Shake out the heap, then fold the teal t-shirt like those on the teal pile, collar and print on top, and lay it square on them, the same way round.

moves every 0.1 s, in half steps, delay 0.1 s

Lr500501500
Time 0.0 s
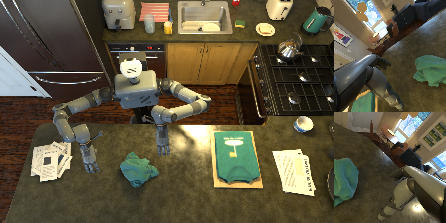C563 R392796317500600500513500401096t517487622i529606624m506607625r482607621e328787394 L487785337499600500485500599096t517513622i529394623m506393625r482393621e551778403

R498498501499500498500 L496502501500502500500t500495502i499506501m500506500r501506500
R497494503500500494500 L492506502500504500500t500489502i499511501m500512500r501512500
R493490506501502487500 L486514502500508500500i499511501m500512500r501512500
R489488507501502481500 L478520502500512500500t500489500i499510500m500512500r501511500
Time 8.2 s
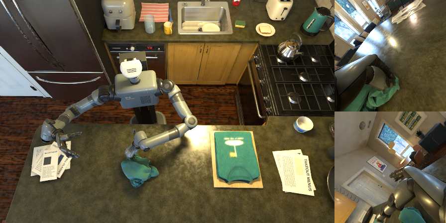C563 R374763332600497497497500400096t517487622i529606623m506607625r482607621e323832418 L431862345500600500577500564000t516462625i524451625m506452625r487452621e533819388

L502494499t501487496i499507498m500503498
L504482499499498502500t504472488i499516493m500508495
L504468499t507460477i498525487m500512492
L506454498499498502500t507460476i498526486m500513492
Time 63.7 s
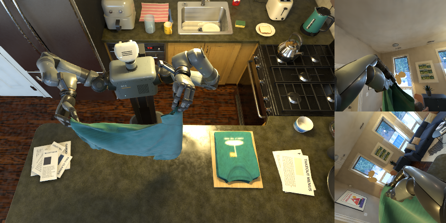C563 R404685329576498435436512424000t516541623i524549625m506546624r486543556e331721439 L506666334472540413460577549000t510459622i523457622m506440625r487451619e557736415

R498464484490506523500 L518516499503496503500
R498468486491506521500e516484490 L516516498503496503500
R499474488492506517500e510490485 L514514498503498503500
R497482488495504512500e511490493 L508510498503498503500
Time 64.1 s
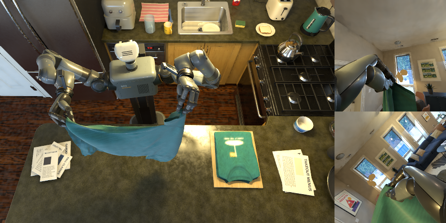C563 R404678325573506432432496427000t516541623i524549625m506546624r486543556e336716438 L510669334473541413456575549000t510459622i523457622m506440625r487451619e559738418

R498488494496502507500 L504504499502498501500
L502500501
hold
R499500502500500500500
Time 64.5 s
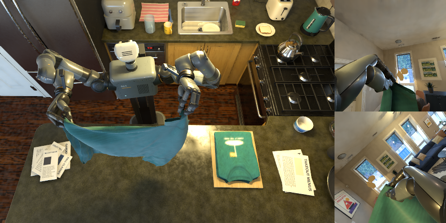C563 R403676324571508430431491428000t516541623i524549625m506546624r486543556e338715437 L511671334473542413455574550000t510459622i523457622m506440625r487451619e559739419

hold
hold
hold
hold
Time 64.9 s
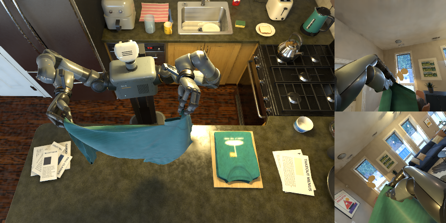C563 R403676324571508431431491428000t516541623i524549625m506546624r486543556e337715437 L511671334473542413455574550000t510459622i523457622m506440625r487451619e559739419

hold
hold
hold
hold
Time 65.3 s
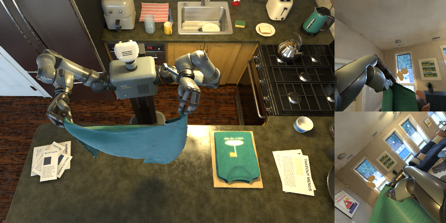C563 R403676324571508431431491428000t516541623i524549625m506546624r486543556e337715437 L511670334473542413455574550000t510459622i523457622m506440625r487451619e559739419

hold
hold
hold
hold
